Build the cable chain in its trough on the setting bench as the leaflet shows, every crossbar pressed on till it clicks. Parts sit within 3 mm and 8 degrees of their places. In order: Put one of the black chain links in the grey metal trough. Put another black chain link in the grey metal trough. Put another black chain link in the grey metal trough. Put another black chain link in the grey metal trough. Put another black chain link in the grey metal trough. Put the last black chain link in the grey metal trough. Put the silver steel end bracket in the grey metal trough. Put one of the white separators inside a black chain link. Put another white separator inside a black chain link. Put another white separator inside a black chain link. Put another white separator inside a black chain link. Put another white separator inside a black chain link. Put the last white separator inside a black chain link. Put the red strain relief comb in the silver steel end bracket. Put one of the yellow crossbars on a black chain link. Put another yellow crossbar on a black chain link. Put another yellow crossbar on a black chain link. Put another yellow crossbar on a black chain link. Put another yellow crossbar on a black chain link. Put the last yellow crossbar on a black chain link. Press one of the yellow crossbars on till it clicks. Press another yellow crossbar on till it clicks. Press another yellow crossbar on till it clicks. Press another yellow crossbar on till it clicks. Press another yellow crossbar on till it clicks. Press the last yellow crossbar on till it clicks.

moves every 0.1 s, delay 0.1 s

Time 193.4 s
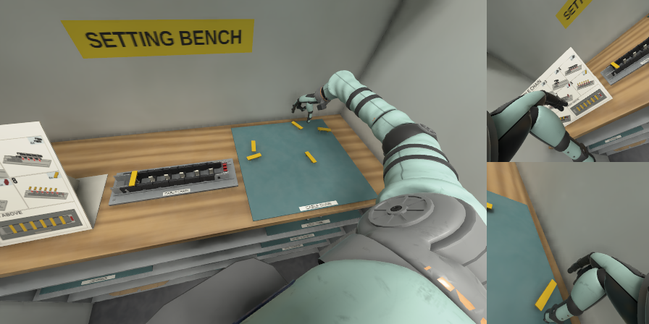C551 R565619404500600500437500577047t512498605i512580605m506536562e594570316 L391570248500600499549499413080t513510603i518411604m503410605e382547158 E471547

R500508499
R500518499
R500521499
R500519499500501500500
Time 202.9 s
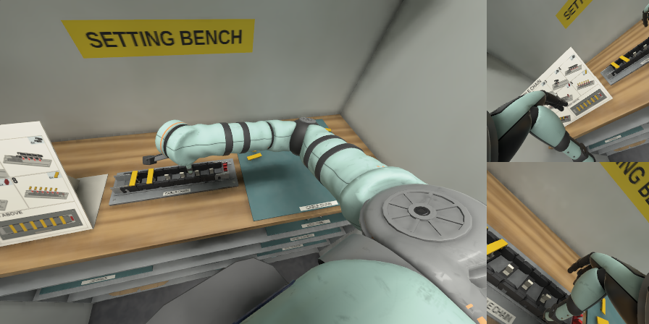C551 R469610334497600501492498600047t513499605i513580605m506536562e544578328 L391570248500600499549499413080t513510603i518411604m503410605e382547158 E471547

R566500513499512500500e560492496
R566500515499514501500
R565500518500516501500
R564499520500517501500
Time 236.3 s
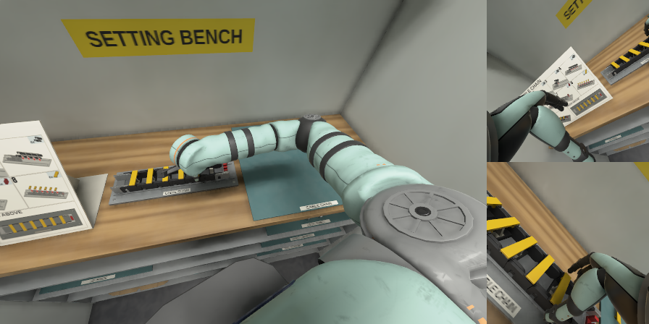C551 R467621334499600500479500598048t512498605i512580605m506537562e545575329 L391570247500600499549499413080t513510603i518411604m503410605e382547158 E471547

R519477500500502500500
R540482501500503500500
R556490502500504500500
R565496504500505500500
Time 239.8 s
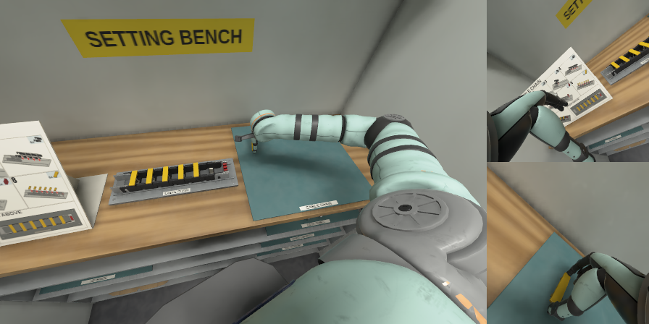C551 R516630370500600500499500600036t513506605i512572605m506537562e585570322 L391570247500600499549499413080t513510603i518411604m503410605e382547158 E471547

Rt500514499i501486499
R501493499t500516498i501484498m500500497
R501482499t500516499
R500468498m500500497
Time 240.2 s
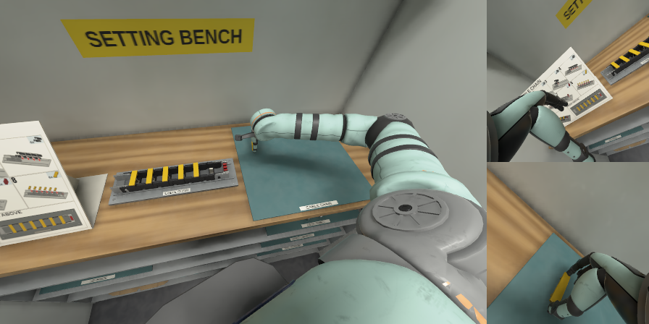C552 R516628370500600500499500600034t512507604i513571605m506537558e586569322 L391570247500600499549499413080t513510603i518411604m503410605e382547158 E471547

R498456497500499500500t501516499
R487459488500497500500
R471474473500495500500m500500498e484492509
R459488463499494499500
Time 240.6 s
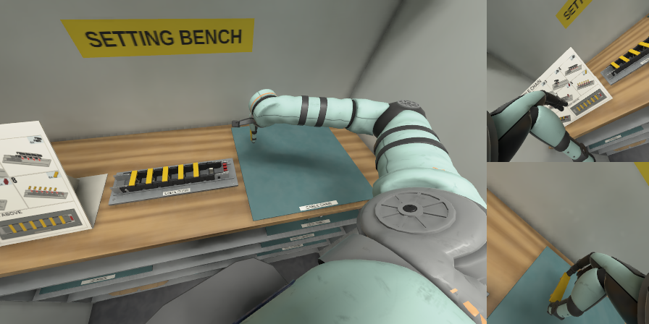C551 R509612364500600501495499600034t512506605i513570605m506537556e584562325 L391570248500600499549499413080t513510603i518411604m503410605e382547159 E471547

R455495459499494499500
R454499458500494500500m500500498
R454499458500494500500
R459501461500494500500
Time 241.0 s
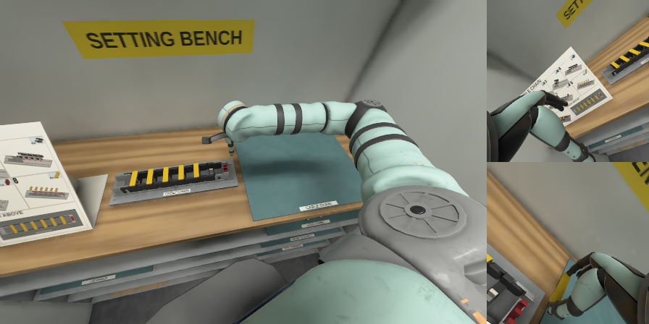C551 R489611346501600501486500599035t512506605i513570605m506537553e567567330 L391571248500600499549499413080t513510603i518411604m503410605e382547159 E471547

R466507467500495500500
R478513477
R491517490
R500515498
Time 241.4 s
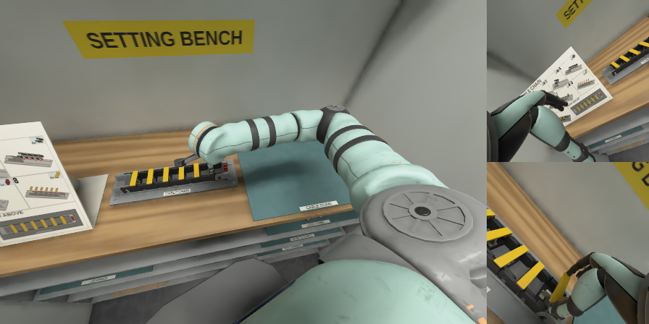C551 R478616337501600501481499598035t512506605i513570605m506537553e556571331 L391571248500600499549499413080t513510603i518411604m503410605e383547159 E471547

R502507500
hold
hold
hold
R501499500
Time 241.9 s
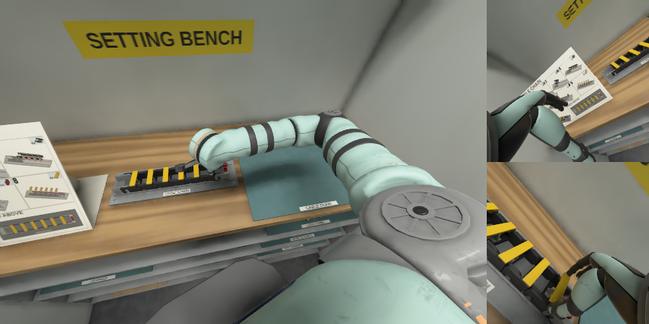C551 R478619337501600501481500598035t512506605i513570605m506537553e556573330 L391571248500600499549499413080t513510603i518411604m503410605e382547159 E471547

R501502501
R502504501
R502503500500499499500
R501503500
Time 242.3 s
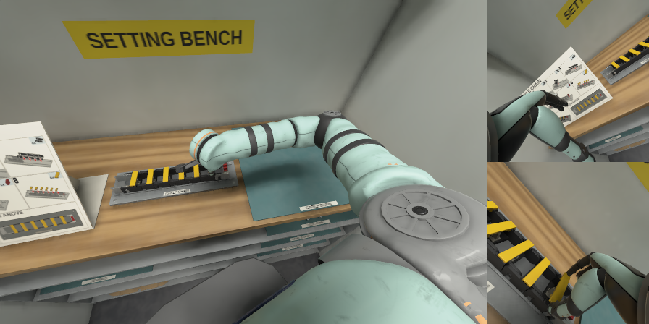C551 R478621337501600501481500598035t512506605i513570605m506537553e556574330 L391571248500600499549499413080t513510603i518411604m503410605e382547159 E471547

R501504499500500500500
R501504499
R501503499
R501502499
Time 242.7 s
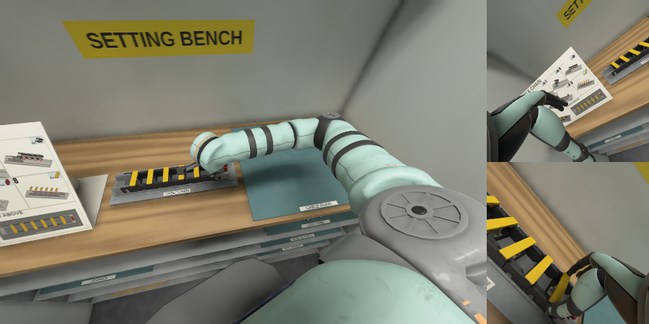C551 R478623337502600500481500598035t512506605i513570605m506537553e556575329 L391571248500600499549499413080t513510603i518411604m503410605e382547159 E471547

R501501499
hold
hold
R501500500t501510500i501491500
Rt500502500i500498500
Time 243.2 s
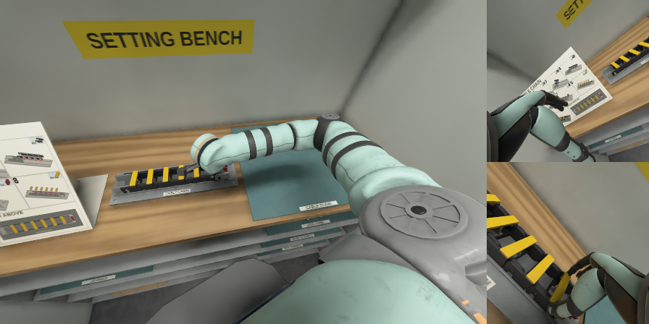C551 R478623337502600501481500598035t512506605i512570605m506537553e556576329 L391571248500600499549499413080t513510603i518411604m503410605e382547159 E471547

Rt500499500i500501500
Rt500499500i500502500
Rt500498500i500502500
Rt500498500i500502500
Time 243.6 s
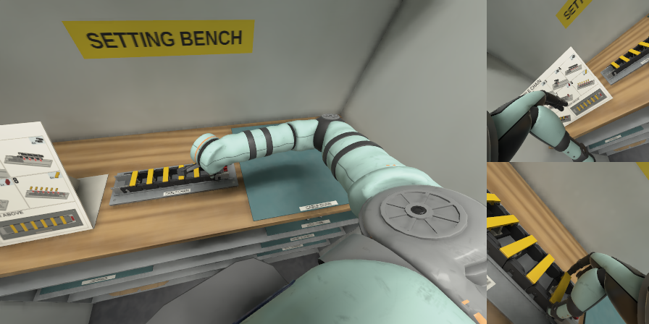C551 R478624337502600500481500598038t512504604i512573605m506537553e556576329 L391571248500600499549499413080t513510603i518411604m503410605e382547159 E471547

R501498499t500495500i500505500m500499503
Rt500497500m500500505
Rm500500507
Rt501501500
Rm499500504
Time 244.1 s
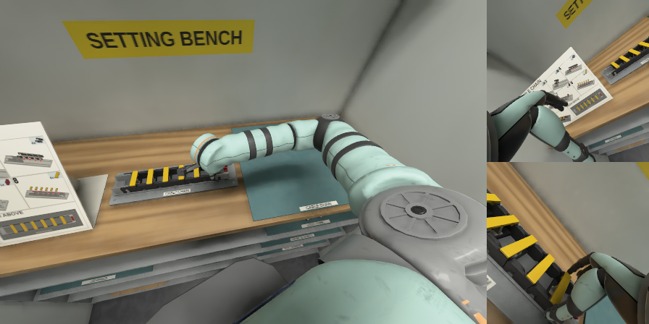C551 R478624337502600500481500598044t512500604i512577605m506537559e556576329 L391571248500600499549499413080t513510603i518411604m503410605e382547159 E471547

hold
Rm500500502
Rm500500501
R501495500
R501489500
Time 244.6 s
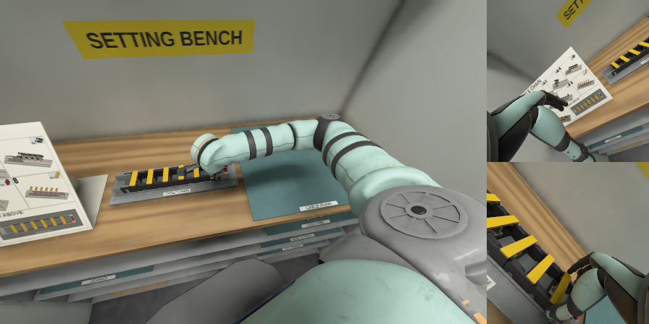C551 R478623337502600500481500598043t513501604i512577605m505537562e556575329 L391571248500600499549499413080t513510603i518411604m503410605e382547159 E471547

R502487499
R502492499
hold
hold
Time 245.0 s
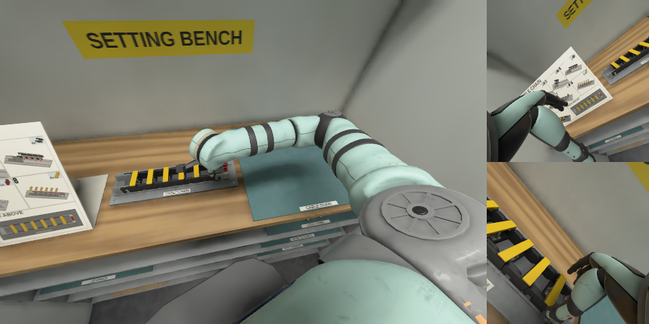C551 R478620337502600500481500598043t513501604i512577605m505537562e556574330 L391571248500600499549499413080t513510603i518411604m503410605e382547159 E471547

R499490499t500501500i501498500
R495483498t500507500i501492500
R484486496t500512500i500488500
R471492494t500511500i500487500
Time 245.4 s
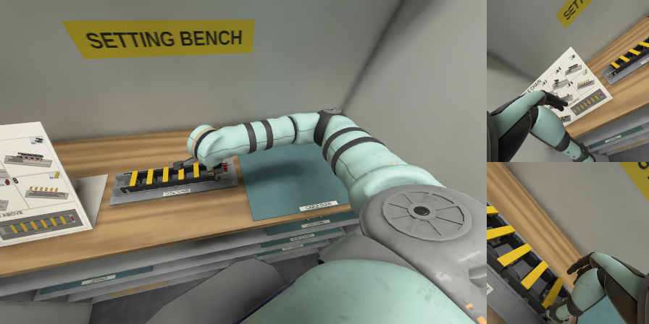C551 R477616337502600500481500598040t513503605i513575605m505537562e554572331 L391571248500600499549499413080t513510603i518411604m503410605e382547159 E471547

R461496491500500501500t500510500i500488500
R455498490t500509500i500489500
R453498489t500508500i500495500
R453498489t500499500
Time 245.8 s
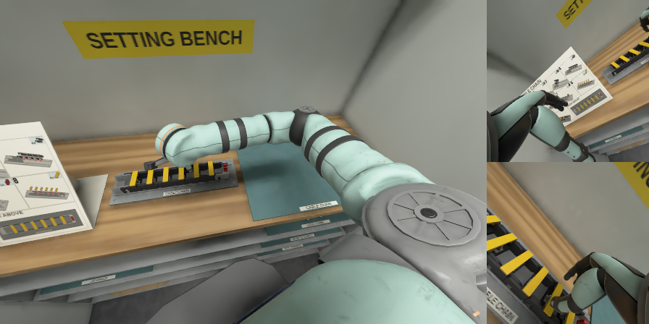C551 R458615333502600500481500598017t513517605i513558605m505537562e532572328 L391571248500600499549499413080t513510603i518411604m503410605e382547159 E471547

R454498489t500508498i501489497m500500499
R454499489500499502500t500501500i500498500m500500501
R454499489t500504500
R455498490t501510498i501492498m500500499
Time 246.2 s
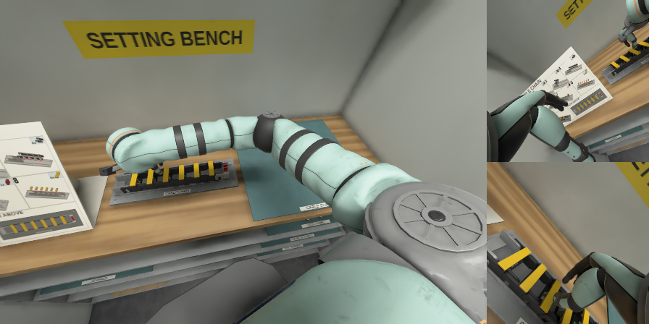C551 R437615329501600500481501598010t513521604i513553605m505536562e512571320 L391571248500600499549499413080t513510603i518411604m503410605e383547159 E471547

R461500491t500501500i500502500m500500499
R470503493m501500500
R484508496t499496501m500500501
R495511498
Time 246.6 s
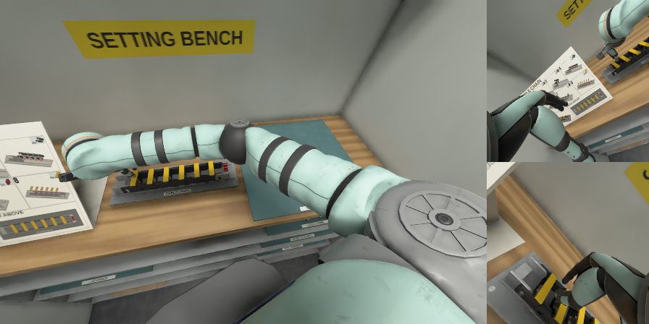C551 R421616325501600500480501598009t513524604i513554605m506537562e500570312 L391571248500600499549499413080t513510603i518411604m503410605e383547159 E471547

R500507500
R502501500
hold
hold
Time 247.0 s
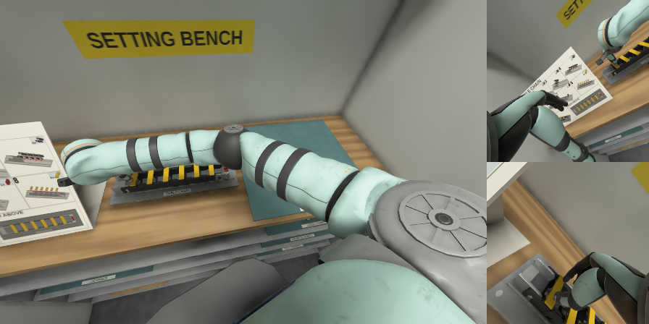C551 R420619325500600500480500598010t513523604i513556605m505537563e500571311 L391571248500600499549499413080t513510603i518411604m503410605e383547159 E471547

R501501500
R501505500
R502508499
R502508499
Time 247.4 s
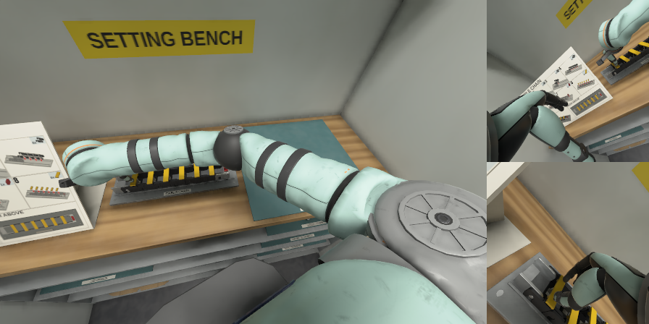C551 R420621325500600500480500598010t512523604i513556605m505537563e500572311 L391571248500600499549499413080t513510603i518411604m503410605e383547159 E471547

R502507500t500501500
Rt501506499i500496499m500500499
Rt501510498i501491498m500500497
Rt502516496i502486496
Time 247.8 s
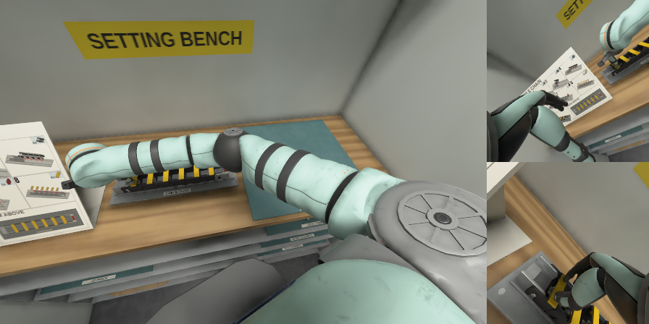C551 R419622326500600500480500598010t512523604i513556605m505537562e499573311 L391571248500600499549499413080t513510603i518411604m503410605e382547160 E471547

R502504501m500500497
R502498502t501497501i499508502m500500502
R505491503t500491502i498512504m500500502
R506490502t499489502i498510503
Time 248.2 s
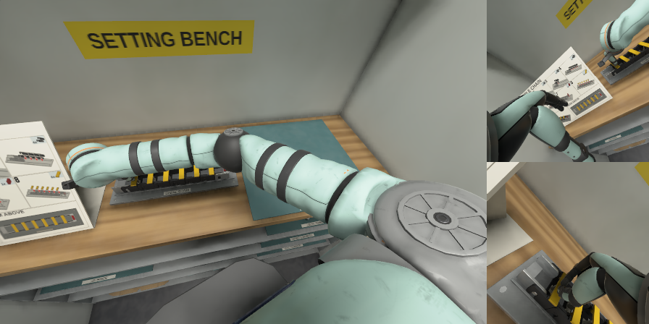C551 R420621325500600500480500598000t513530603i514549604m505537560e500572311 L391571248500600499549499413080t513510603i518411604m503410605e383547159 E471547

Rt499496501m500500501
Rm500500501
hold
hold
